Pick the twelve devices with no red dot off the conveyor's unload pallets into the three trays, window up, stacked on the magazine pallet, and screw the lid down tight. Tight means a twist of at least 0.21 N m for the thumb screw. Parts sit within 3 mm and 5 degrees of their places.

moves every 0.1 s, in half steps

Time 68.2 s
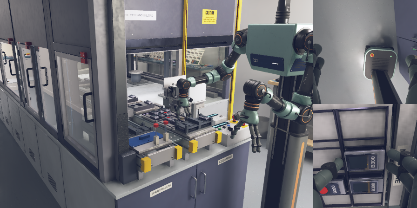C516 R544651677500600500561500421069t500456646i512543647m488542646e615577708 L592619516488599494461500592126t500575645i512426647m488426647e665597547

hold
hold
hold
Rt500505500i500495500m500495500
hold
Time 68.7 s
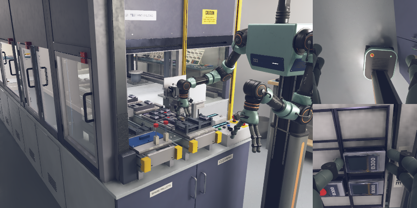C516 R544651677500600500561500421065t500458646i512541647m488540646e616578708 L592619516488599494461500592126t500575645i512426647m488426647e665596547

Rt500505500i500495500m500495500
Rt500505500i500495500m500495500
Rt500500499i500499500m500500501
Rt500506499i500496500m500496500
Rt500513498i500491499m500491499
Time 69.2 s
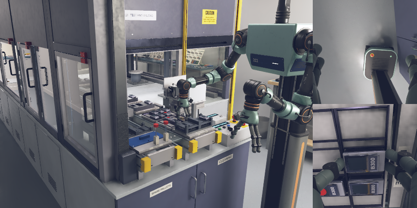C516 R544651677500600500561500421061t500460645i512538647m488538647e616578708 L593619516488599495461500592126t500575645i512426647m488426647e665596547

Rt500518497i500487498m500486498
R502486500i500487498
R502466500t500517497i500485498m500485498
R510444494
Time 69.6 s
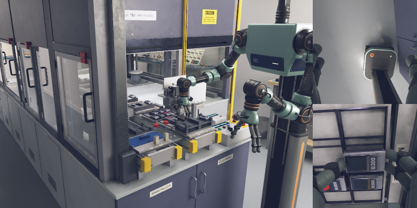C516 R544647677499600500561501421059t500462645i512537647m488537647e615576710 L592619516488599495461500592126t500575645i512426647m488426647e665596547

R520428482i500486498
R537428465
R552440450
R565458439
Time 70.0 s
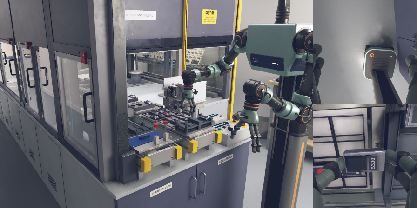C516 R552634669499600500561501421059t500462645i512537647m488537647e615570716 L592619516488599494461501592126t500575645i512426647m488426647e665596547

R571478432
R568494433
R566504435
R550516450
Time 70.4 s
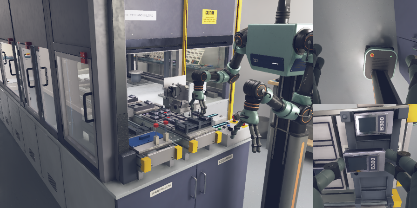C516 R566633655499600500561500421059t500462645i512537647m488537647e627581706 L593619516488599494461500592126t500575645i512426647m488426647e665596547

R526530475
R510532492
R502520500
hold
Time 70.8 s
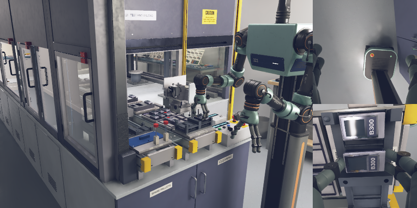C516 R567639654500600500561500421059t500462645i512537647m488537647e633586698 L592619515488599495461500592126t500575645i512426647m488426647e665596547

R502500500
hold
hold
hold
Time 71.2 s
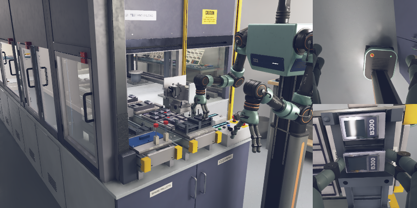C516 R567639653500600500561500421059t500462645i512537647m488537647e633586698 L593619515488599495461500592126t500575645i512426647m488426647e665596547

R502510500
R502520500
R502516498
hold
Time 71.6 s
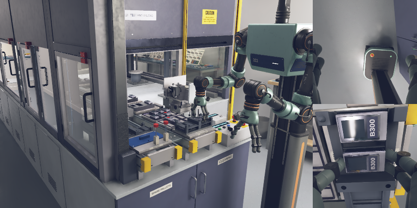C516 R567642653500600500561500421059t500462645i512537647m488537647e634587696 L593619516488599495461500592126t500575645i512426647m488426647e665596547

R502498500500500500500
hold
R502500500
Rt500513498i500490498m500489498
R502498500t500504500i500496500m500496500
Rt500499500i500501500m500501500
R502496500t500498500i500502500m500502500
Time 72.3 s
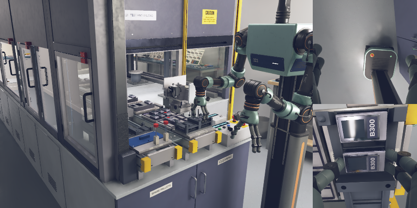C516 R567641653500600500561500421062t500460645i512538647m488538647e634587697 L593619515488599495461500592126t500575645i512426647m488426647e665596547

R502492500t500497500i500503500m500503500
R502480500i500503500m500503500
R502466500t500498500
R502462498
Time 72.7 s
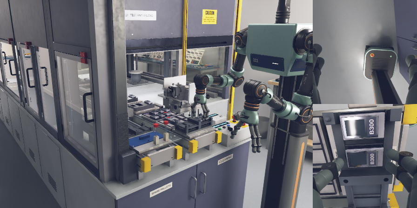C516 R567637653500600500561500421067t500457645i512541647m488541647e633586699 L593619515488599495461500592126t500575645i512426647m488426647e665596547

R502466498
R502478500
hold
hold
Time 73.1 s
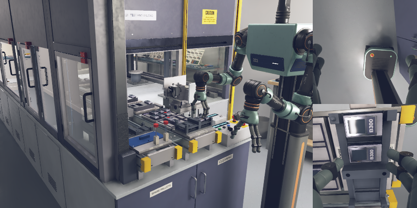C516 R567633654500600500561500421067t500457645i512541647m488541647e630585701 L592619516488599495461500592126t500575645i512426647m488426647e665596547

hold
B504501500
B516505500
B531510500
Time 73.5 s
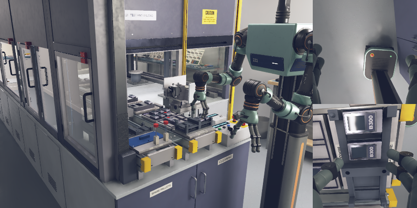C516 R565633652499600500561500421067t500457645i512541647m488541647e628585699 L591618514488599494461501592126t500575645i512426647m488426647e663596545

B543513500
B546514500
B541512500
B527508500
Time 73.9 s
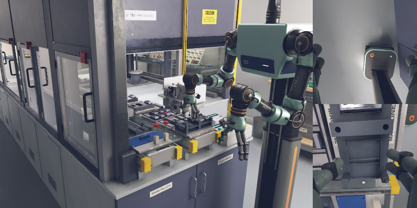C516 R548634637501600501561500421067t500457645i512541647m488541647e614585687 L573621499489599495461500592126t500575645i512426647m488426647e648596533

hold
hold
R518494512
hold
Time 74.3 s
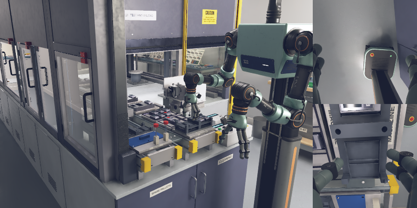C516 R551633640499600500561500421067t500457645i512541647m488541647e613584687 L576618502488599494461501592126t500575645i512426647m488426647e647597532

hold
hold
hold
hold
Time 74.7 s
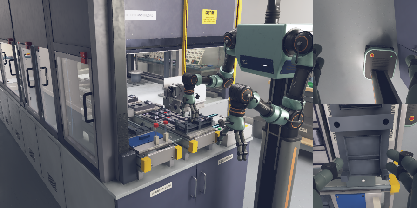C516 R548634638500600500561500421067t500457645i512541647m488541647e612585686 L573620500489599495461500592126t500575645i512426647m488426647e646596532

hold
hold
R488498518500512500500t500502500i500498500m500498500
R466500531500526500500t500510500i500490500m500490500
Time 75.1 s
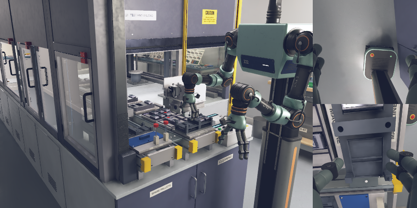C516 R547633641500600500556500417066t500458645i512541647m488541647e611583688 L575619501488599495461500592126t500575645i512426647m488426647e647597532

R456502541500532500500t500512500i500488500m500488500 L497500497
R457502546500536500500t500512500i500488500m500488500
R460500548500538500500t500503500i500498500m500498500
R462500549500538502500t500508498i500494499m500493499
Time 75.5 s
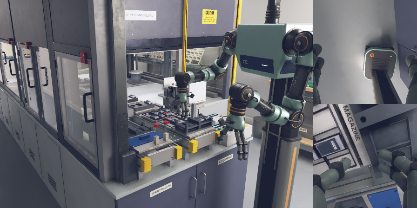C516 R537634650500600500533500406044t500469646i512530647m488530647e601574698 L574619500488599495461500592126t500575645i512426647m488426647e646596532

R462500549500536502500t500503500i500498500m500498500
R462502549500536500500t500508499i500493499m500493499
R460502548500538500500t500501500i500498500m500498500
R462504551500538500500t500498500i500500501m500501500
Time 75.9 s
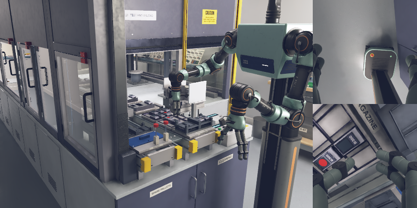C516 R529635661500600500506500400033t500475645i512525646m488525646e595566704 L574619500488599495461500592126t500575645i512426647m488426647e646596532

R464504549500536502500i500502501
R468504552500538502500t500498501
R469506555500538500500
R472508553500536500500
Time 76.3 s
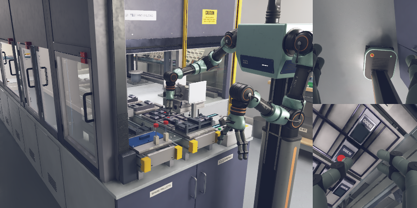C516 R521637672500600500478500402038t500472646i512527647m488527646e591560707 L574619501488599494461500592126t500575645i512426647m488426647e646596532

R472508553502536500500
R474508553502538500500
R473508555500538502500
R477510556500536502500
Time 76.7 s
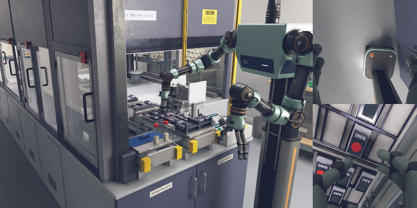C516 R515639684500600499453500412038t500472646i512527647m488527646e588559707 L574619500488599495461500592126t500575645i512426647m488426647e646596532

R477510556502536500500
R479512555502538500500
R477512554500538500500
R477512554500536500500
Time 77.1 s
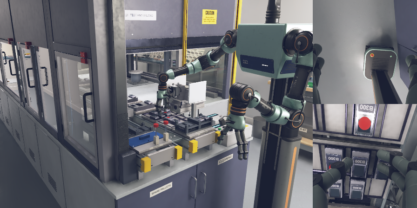C516 R510642696501600499430500428038t500472646i512527647m488527646e586560705 L574619501488599494461500592126t500575645i512426647m488426647e646596532

R482518543502530502500
R489526532502522502500
R496516516502512500500
hold
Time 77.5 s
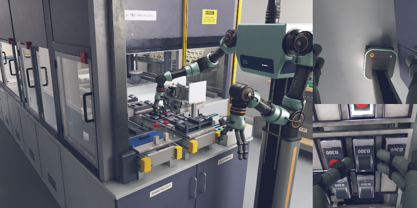C516 R507646702501600500421500439038t500472646i512527647m488527646e583563701 L574619501488599494461500592126t500575645i512426647m488426647e646596532

hold
hold
R502498498
hold
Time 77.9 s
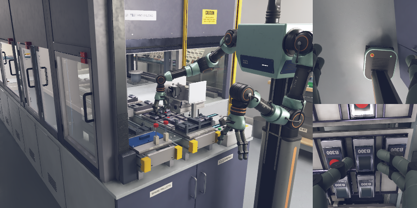C516 R507646702500600500421500438038t500472646i512527647m488527646e583563701 L574619500488599494461500592126t500575645i512426647m488426647e647596532

R504502499
R504512499500500502500
R504520499
R504522501
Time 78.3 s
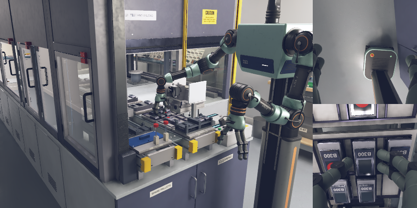C516 R507650702500600500421500438038t500472646i512527647m488527646e583565700 L574619501488599494461500592126t500575645i512426647m488426647e646596532

R502516500
R502506498t500499500
Ri500502500
Rm500502501
Rt500498500
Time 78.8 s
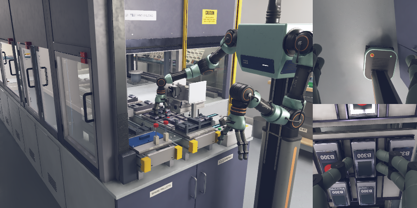C516 R507651702499600500421499438035t500473645i512525646m488525646e583566699 L574619500488599494461500592126t500575645i512426647m488426647e646596532

Rt500504500i500496500m500497501
R504504499m500496500
Rt500499500i500501500m500499500
Rt500505498i500497499m500497499
Rt500512496i500493498m500493498
Rt500517495i500489497m500489497
R504490499t500516495
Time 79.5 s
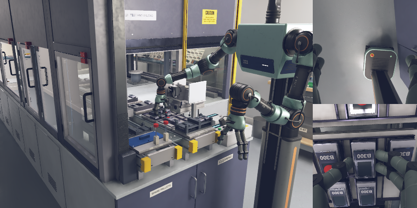C516 R507651702499600500421499438031t500475645i512523646m488523646e583566699 L574619500488599495461500592126t500575645i512426647m488426647e646596532

R503466497t500516495i500488497m500488497
R509448479
R518446449
R528454420
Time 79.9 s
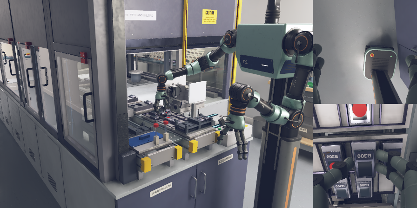C516 R508643697499600500421500438031t500476645i512523646m488523646e585561704 L574619501488599494461501592126t500575645i512426647m488426647e646597532

R532464405
R533472399
R536476397
R539478400
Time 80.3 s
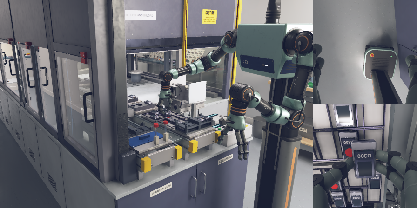C516 R515637677499600500421500438031t500476645i512523646m488523646e588562705 L574619500488599494461500592126t500575645i512426647m488426647e646596532

R543478399
R547480402
R551484403
R557488404
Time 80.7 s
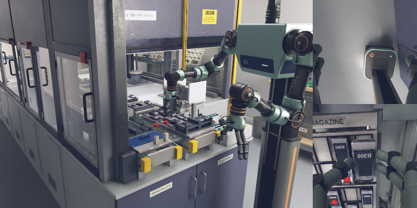C516 R524634656499600500421500438031t500476645i512523646m488523646e593572697 L574619501488599494461501592126t500575645i512426647m488426647e646596532

R560492407
R562494409
R561498413
R548512433
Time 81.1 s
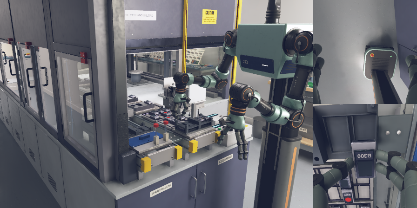C516 R537633637499600500421499439031t500476645i512523646m488523646e603587680 L574619500488599494461500592126t500575645i512426647m488426647e646596532

R529532463
R511534488
R502522498
hold
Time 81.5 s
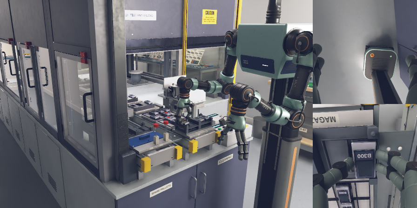C516 R540639632500600500421500439031t500476645i512523646m488523646e609592671 L574619500488599495461500592126t500575645i512426647m488426647e646596532

hold
hold
hold
R502508500
